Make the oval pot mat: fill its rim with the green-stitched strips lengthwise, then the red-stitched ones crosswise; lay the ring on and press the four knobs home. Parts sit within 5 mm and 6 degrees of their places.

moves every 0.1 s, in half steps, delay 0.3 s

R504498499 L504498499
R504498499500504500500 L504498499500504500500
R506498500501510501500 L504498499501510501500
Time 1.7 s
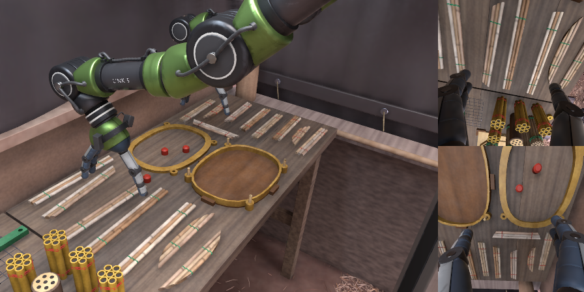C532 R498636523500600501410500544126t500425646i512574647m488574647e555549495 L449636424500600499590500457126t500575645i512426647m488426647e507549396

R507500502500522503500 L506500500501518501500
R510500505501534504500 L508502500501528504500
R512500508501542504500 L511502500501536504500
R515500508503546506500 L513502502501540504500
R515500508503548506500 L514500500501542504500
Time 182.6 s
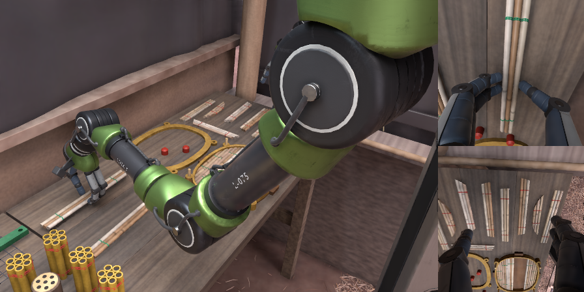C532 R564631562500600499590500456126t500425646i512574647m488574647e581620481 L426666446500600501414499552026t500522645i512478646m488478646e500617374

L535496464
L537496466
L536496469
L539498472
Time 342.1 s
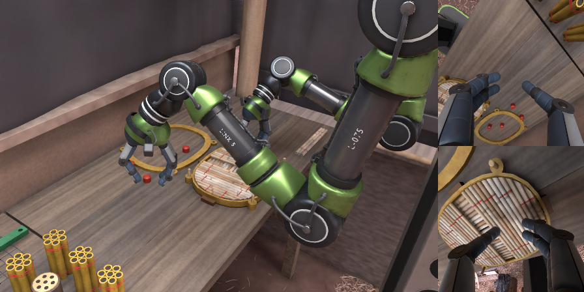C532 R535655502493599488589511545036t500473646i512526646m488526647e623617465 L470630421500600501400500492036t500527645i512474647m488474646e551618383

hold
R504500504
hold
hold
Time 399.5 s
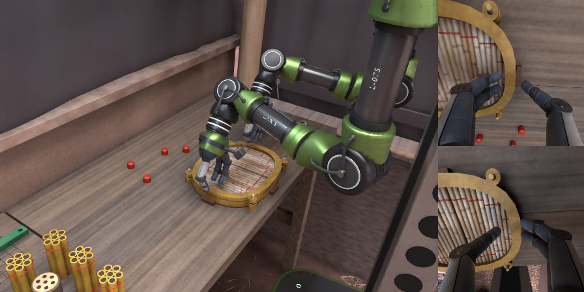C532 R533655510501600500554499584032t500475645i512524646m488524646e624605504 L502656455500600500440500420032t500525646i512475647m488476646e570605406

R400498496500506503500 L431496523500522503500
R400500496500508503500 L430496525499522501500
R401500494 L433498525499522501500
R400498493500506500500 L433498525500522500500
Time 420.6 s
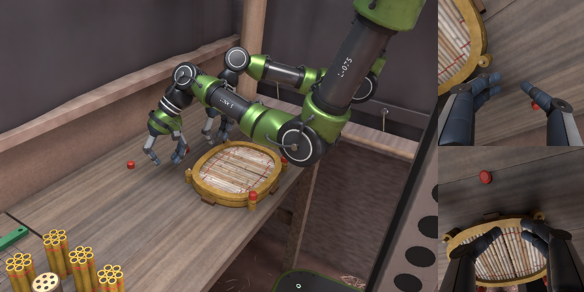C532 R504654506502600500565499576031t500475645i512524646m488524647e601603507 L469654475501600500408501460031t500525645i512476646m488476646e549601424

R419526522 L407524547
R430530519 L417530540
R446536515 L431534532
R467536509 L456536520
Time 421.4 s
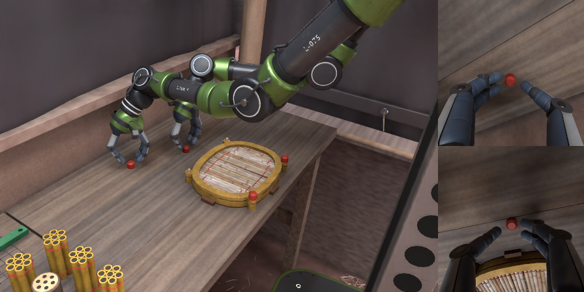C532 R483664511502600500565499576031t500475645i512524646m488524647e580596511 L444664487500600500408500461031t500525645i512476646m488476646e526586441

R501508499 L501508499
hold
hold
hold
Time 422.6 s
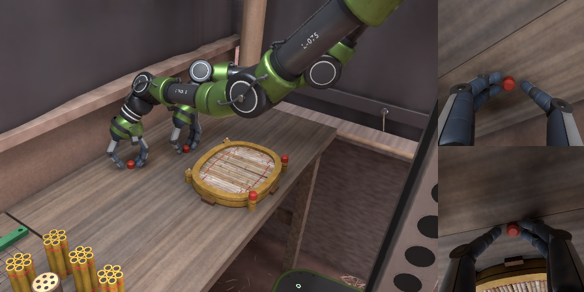C532 R483667511501600500565499576031t500475645i512524646m488524647e579596511 L444667487500600500408500461031t500525645i512476646m488476646e525586441

L501498499
hold
Rt500502500i500499500m500498500
Rt500509497i500493498m500492498 L503500500t500494498i500505499m500505499
Rt500507500i500493500m500494500 Lt500498500i500503500m500502500
Rt500504500i500496500m500495500 Lt500491501i500510501m500509501
Rt500502502i500497501m500496501 Lt500495499i500505499m500504499
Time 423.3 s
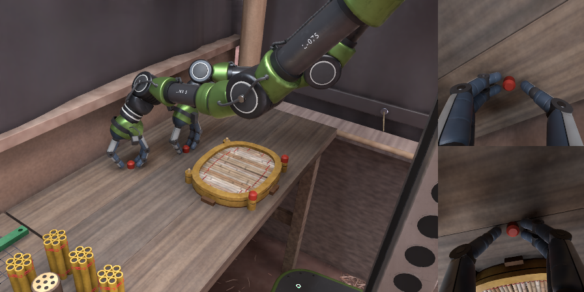C532 R483667511501600500565499576030t500476645i512523646m488523647e579596511 L444667487500600500408500461031t500525645i512476646m488476646e526586441

Rt500503501i500496501m500495500 Lt500499501i500502500m500502500
Lt500499500i500502500m500501500
Rt500505498i500497499m500496499 Lt500490497i500509498m500509498
Rt500510495i500493497m500492497 Lt500480491i500517494m500516494
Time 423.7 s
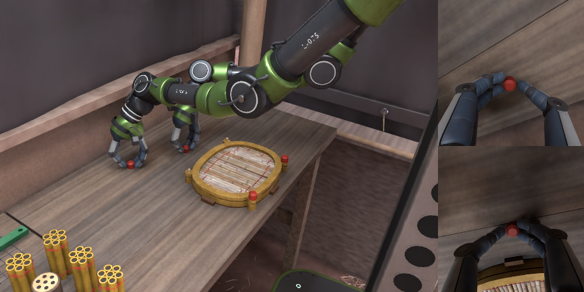C532 R483667511501600500565499576017t500482645i512517646m488516647e579596511 L444667487500600500408500461017t500517644i512484646m488483646e526586441

Rt500512494i500492496m500491496 Lt500477488i500519492m500519492
Rt500509496 Lt500481491i500515493m500517493
Rt500510496i500490496m500490496 Lt500483493i500512495m500518493
Rt500512496i500489496m500489496 Lt500484493
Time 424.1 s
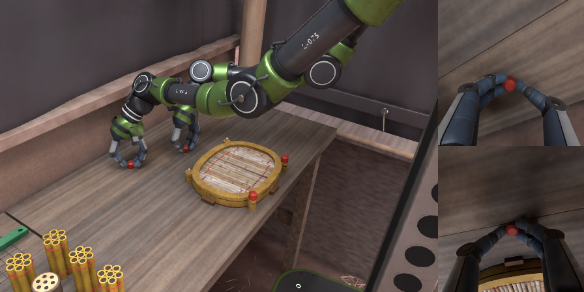C532 R483667511501600500565499576013t500485645i512516647m488515647e579596511 L444667487500600500408500461011t500514643i512488646m488484646e526586441

Rt500514495i500488496m500488496 Lt500485493i500511495m500517493
Lt500485494i500510496
Lt500486494m500516494
Rt500512495
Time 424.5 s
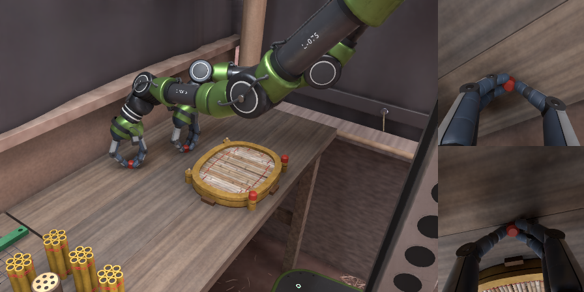C532 R483667511501600500565499576012t500486644i512515646m488514646e579596511 L444667487500600500408500461009t500513643i512489645m488484646e526586441

R500492500t500511496i500490496m500489496 L501490499t500487495i500509496
R500482500t500510496m500490496 L501476499m500515494
R504464502 L513458496
R516446502i500491497m500491497 L531442490i500508497
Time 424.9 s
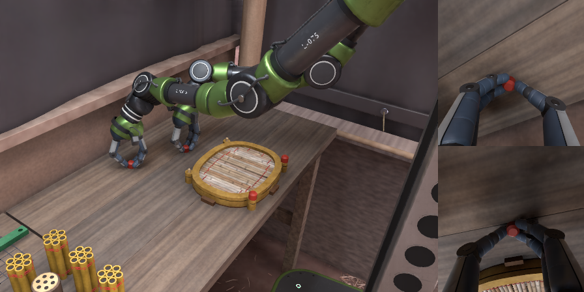C532 R483667511501600500565499576012t500486644i512515646m488514646e579596511 L444667487500600500408500461010t500513643i512489645m488484646e526586441

R530436505t500509497 L554432482500502497500t500487495
R545434507 L571430477502502496500
R559440507501500499500 L583436471
R566446509 L589446469502500496500t500488495m500514494
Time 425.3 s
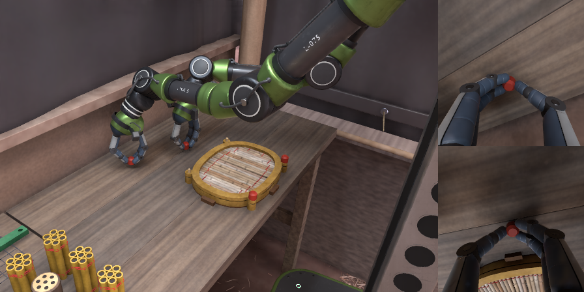C532 R484662511501600500565499576012t500486645i512515646m488514646e582597511 L446661486499600500408500461010t500514644i512489645m488484646e531590438

R572456509503500497500i500492497m500492497 L594458466503500494500i500507497
R576466511t500509497 L600474466503500494500t500489496
R582476511502500496500 L603484464502500493500m500514495
R585484511502500496500 L604490462502500493500
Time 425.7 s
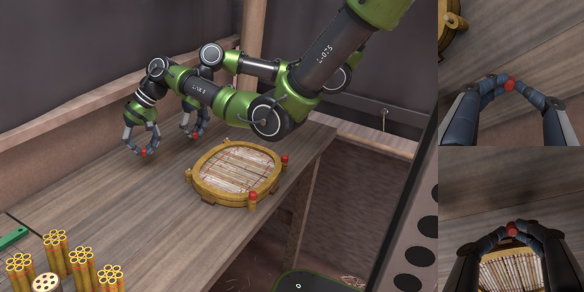C532 R493652513501600501565499576012t500485645i512515646m488514646e590600510 L459651482501600502408501462010t500514644i512489645m488484646e541597431

R583492510503500497500 L600492463
R576496508503500497500 L593498467502500496500
R563500506t500508497i500493497m500493497 L579502473
R547502506 L560504479
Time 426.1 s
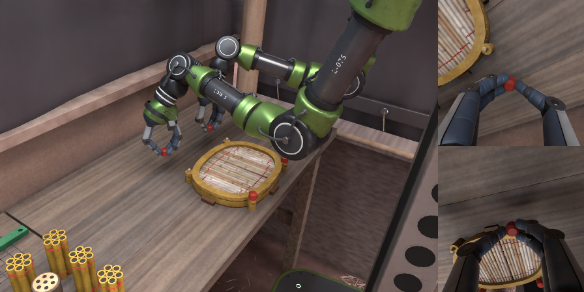C532 R505649515502600502565497576012t500485645i512515646m488514646e601603509 L474649477504600503408505462010t500514644i512489645m488485646e553602422

R531502504i500493498 L539504486t500489496i500506498m500513495
Rt500509497 L523502492t500490496
R508500500i500492497m500492497
hold
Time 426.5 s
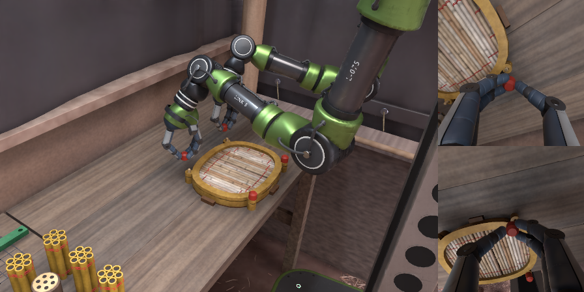C532 R514649516503600503565496576012t500485645i512515646m488514646e608604508 L486649473505600504408506462010t500514644i512489645m488485646e560604416

hold
hold
R504506499 L500506497
R504516499 L500514497
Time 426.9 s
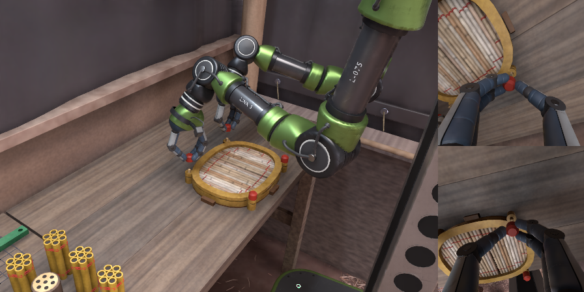C532 R516649516503600503565496576012t500485645i512515646m488514646e609604507 L488649472505600504408506462010t500514644i512489645m488485646e561604416

R504524499497500500500 L500522497501500499500
R503528500 L501526499
R501526501 L501526499
R501522501 L501522499
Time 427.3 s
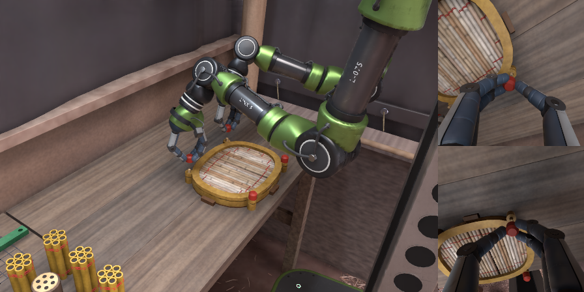C532 R516650516503600503565496576012t500485645i512515646m488514646e609604507 L488651472506600503408506462010t500514644i512489645m488485646e561604415

R501518499 L501516499
R501512499 L501510499
hold
hold
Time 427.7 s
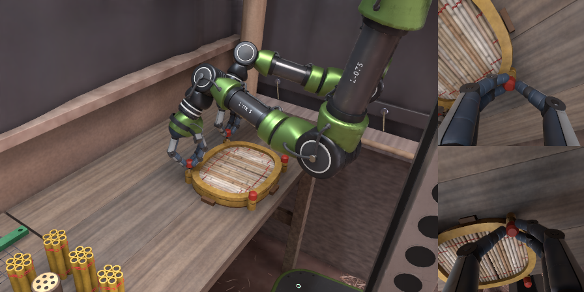C532 R516654516504600501565497576012t500485645i512515646m488514646e609604507 L488655472506600504408507462010t500514644i512489645m488485646e561604415

hold
hold
L503500500
R501500499 L501502501i500505498
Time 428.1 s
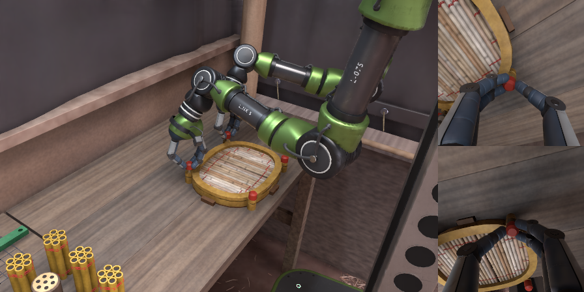C532 R516656516503600501565497576012t500485645i512515646m488514646e609604507 L488656472506600504408507462010t500514644i512489645m488485646e561604415

R501502499 L501504501
R501504499 L500504500
R501504499 L501506499
R500506500 L501506499
L501506499
R501504501 L500506500
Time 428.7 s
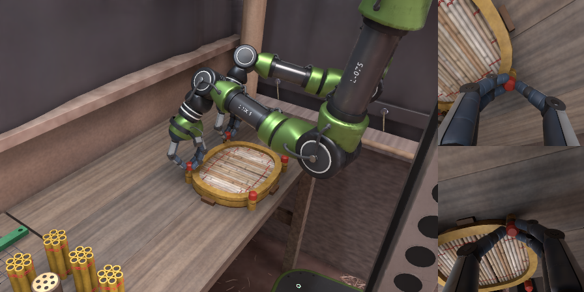C532 R516656516504600501565497576012t500485645i512515646m488514646e609604507 L488656472506600504408507462010t500514644i512489645m488485646e561604415

R503502500
hold
hold
hold
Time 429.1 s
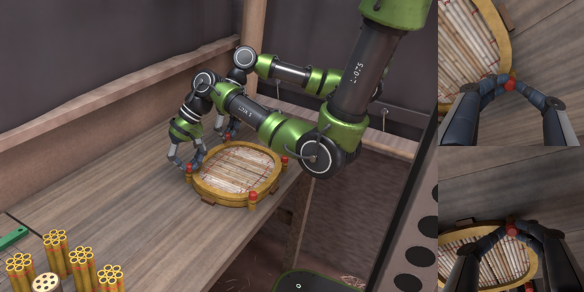C532 R516657516504600501565497576012t500485645i512515646m488513646e609604507 L488658472506600504408507462010t500514644i512489645m488485646e561604415

R501504499 L503502500
R501506499 L503506500
R501510499 L503510500
R501510499 L501512499
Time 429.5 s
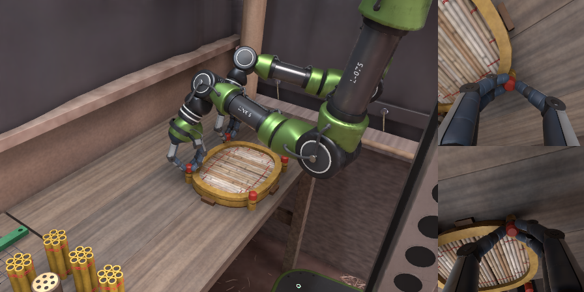C532 R516657516503600501565497576012t500485645i512515646m488513646e610604507 L488658472506600504408507462010t500514644i512489645m488485646e561604415

R501512499 L501512499m500514494
R501510499 L501512499
R503510500 L500514500
R503512500 L500514500
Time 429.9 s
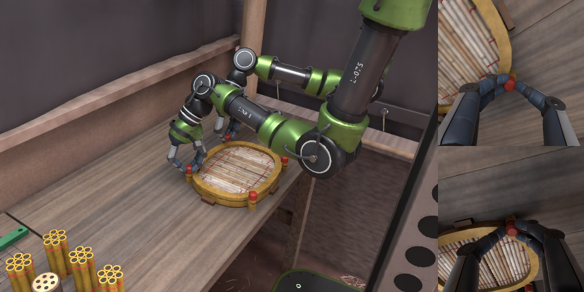C532 R516659516503600501565497576012t500485645i512515646m488513646e610604507 L488659472506600504408507462010t500514644i512488645m488485646e561604415

L500514500
R503512500t500510496m500493498 L501510499t500489496i500507498m500514494
Lm500515494
Rt500510496i500491497m500492497 L501510499t500488496i500508498
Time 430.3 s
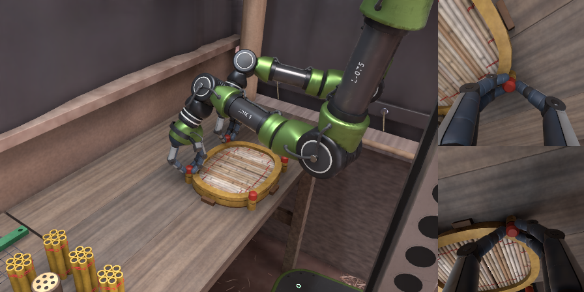C532 R516659516503600501565497576011t500486645i512514646m488513646e610604507 L488660472506600504408507462009t500513643i512488645m488486645e561604415

Rt500510496m500491497
Rt500511496i500490497 Lt500488495
Rm500490497
Ri500489497
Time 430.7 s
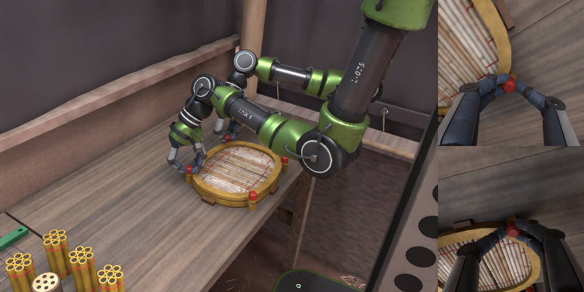C532 R516660516503600501565497576010t500486644i512515646m488513646e609604507 L488660472506600504408507462009t500513644i512488645m488486645e561604415

Ri500489496 Lt500489496i500507498m500514494
hold
Ri500490497m500491497
R503508500
R503504500 L501504499
R503500500 L501500499
R503496500t500510497i500491497 L501496499
R503492500 L501492499
R503488500 L501488499
R501486499t500509496i500492497m500492497 L501486499t500490496
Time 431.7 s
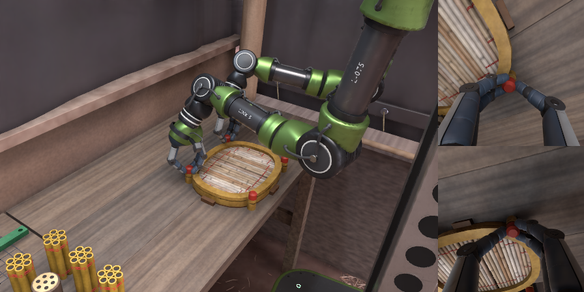C532 R516660516503600501565497576010t500486644i512514646m488513646e609604507 L488660472506600504408507462009t500513644i512488645m488486645e561604415

R501484499i500493497m500493497 L501484499
R501488499t500508497i500493498m500494498 L501486499i500506498m500513495
Lt500491497
Rm500493497
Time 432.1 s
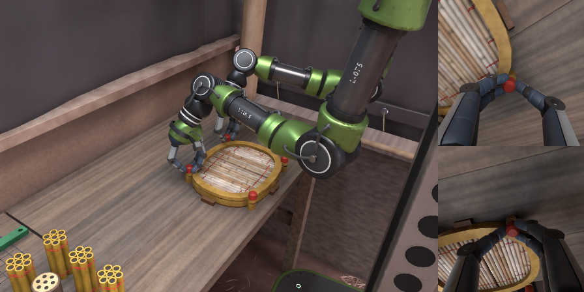C532 R516658516503600501565497576011t500486645i512514646m488513646e610604507 L488659472506600504408507462009t500513644i512488646m488486645e561604415

hold
Lt500492497
Li500506498m500513495
Lt500493497i500505498m500512495
hold
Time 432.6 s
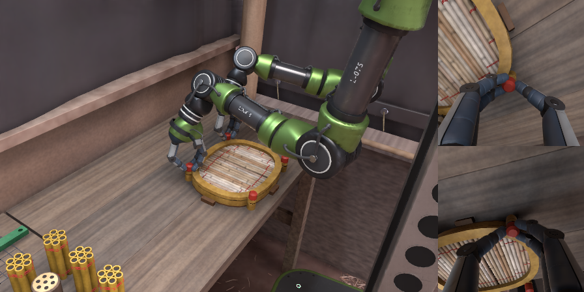C532 R516657516503600501565497576011t500486645i512515646m488513646e610604507 L488658472506600504408507462009t500513644i512488646m488485645e561604415

R501502499 L500502500
R501504499 L500506500
R501508499 L500508500
R501510499 L501510499
R501510499 L503508500
Rt500504499i500496499m500496499 L504506499t500495498i500503499m500507497
Rt500501500i500499500m500499500 Lt500499500i500501500m500501500
Rt500499500i500501500m500501500 Lt500501500i500498500m500499500
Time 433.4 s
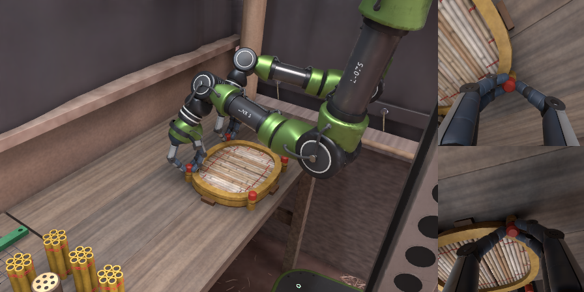C532 R516659516503600501565497576011t500486645i512515646m488513646e610604507 L488659472506600504408507462009t500514644i512488646m488486645e561604415

R503500500t500498500i500502500m500502500 Lt500502500i500497500m500497500
Rt500496500i500504500m500504500 Lt500503500i500496500m500496500
Rt500493500i500506500m500508500 Lt500506500i500491500m500493500
Rt500490500i500509500m500511500 Lt500511500i500489500m500491500
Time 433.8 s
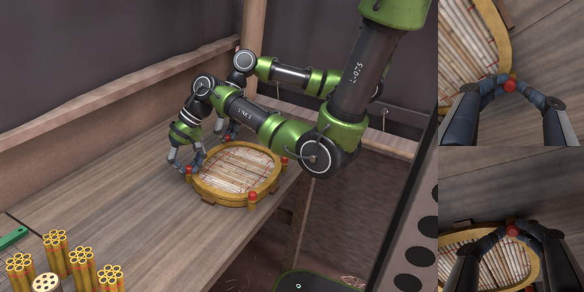C532 R516659516503600501565497576014t500484645i512516647m488514647e610604507 L488660472506600504408507462013t500516644i512487646m488484646e561604415

Rt500490500i500507500 Lt500508501i500491501m500493501
Rt500492501 Lt500505501
Rt500494501
R501496499 L500496500t500501500i500499500
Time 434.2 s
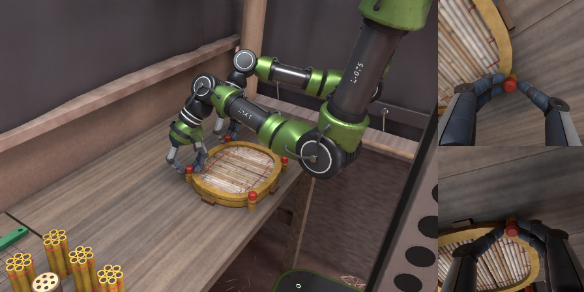C532 R516659516503600501565497576029t500476645i512523647m488523647e610604507 L488660472506600504408507462029t500524645i512478646m488477646e561604415

R501488499 L500488500i500499500
R501478499t500498500 L501478499
R501468499t500502500 L501466499
R501460499t500498500i500505500m500505500 L503458497t500505500i500495500m500495500
